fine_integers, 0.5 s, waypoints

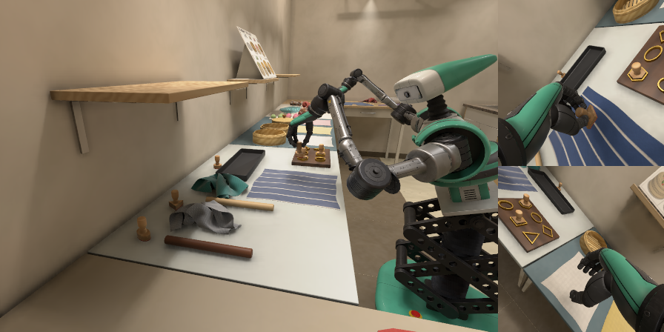R 578 -367 194, 1 0 -100, 84 54 1, 47, tips 15 16 125, 21 78 125, 4 78 125, -12 78 122, -28 80 109. L 584 212 138, -1 0 -100, -99 14 1, 12, tips 15 -35 123, 22 -61 124, 4 -64 125, -13 -58 121, -28 -60 109. Base. Camera 279 1215 406, 44 -83 -33, -88 -47 0
57819,-36743,19374,14997,27560,80,4680,1452,1593,12454,2150,7780,12534,399,7767,12514,-1245,7794,12184,-2783,8035,10900,58398,21209,13796,20520,-23729,-66,1245,1525,-3494,12303,2185,-6099,12438,404,-6378,12527,-1253,-5801,12113,-2790,-6022,10882,0,0,0

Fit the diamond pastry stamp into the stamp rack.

57846,-36755,19317,15000,27571,87,4701,1457,1601,12456,2146,7784,12531,404,7764,12493,-1240,7850,12175,-2733,7947,10947,62931,1736,13947,15866,-27365,357,0,1624,-4873,11841,2019,-5412,12228,461,-5552,12219,-1253,-5795,12115,-2786,-6018,10883,-2,-5,1
